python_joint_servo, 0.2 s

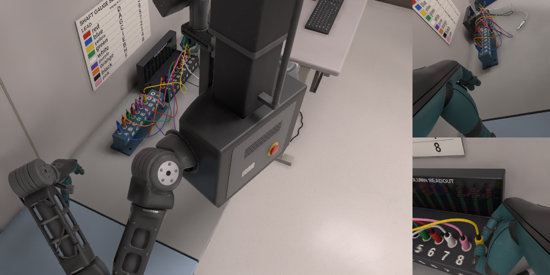R joints 65 39 -51 26 108 -79 -32, 644 -414 80, -31 54 -78, 93 35 -12, 2, tips 19 34 107, 18 57 108, 6 45 63, -10 43 56. L joints -34 42 65 140 101 -101 -33, 255 397 228, -1 0 -100, -64 77 0, 96, tips 15 12 123, 21 -106 124, 4 -106 125, -13 -107 122. Torso joints 381. Base. Camera -414 559 1148, 45 -47 -76, -70 -71 3
right.servo_j([1.135, 0.680, -0.884, 0.445, 1.877, -1.381, -0.555])
right.gripper.move(0.002)
right.move_thumb(0.019, 0.034, 0.107)
right.move_index(0.018, 0.057, 0.108)
right.move_middle(0.006, 0.045, 0.063)
right.move_ring(-0.010, 0.043, 0.056)
left.servo_j([-0.601, 0.729, 1.142, 2.450, 1.762, -1.759, -0.571])
left.gripper.move(0.096)
left.move_thumb(0.015, 0.012, 0.123)
left.move_index(0.021, -0.106, 0.124)
left.move_middle(0.004, -0.106, 0.125)
left.move_ring(-0.013, -0.107, 0.122)
torso.move(0.381)
base.move(0.000, 0.000, 0.000)

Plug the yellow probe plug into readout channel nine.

right.servo_j([1.134, 0.681, -0.883, 0.446, 1.877, -1.381, -0.556])
right.gripper.move(0.000)
right.move_thumb(0.019, 0.043, 0.103)
right.move_index(0.020, 0.049, 0.104)
right.move_ring(-0.010, 0.044, 0.055)
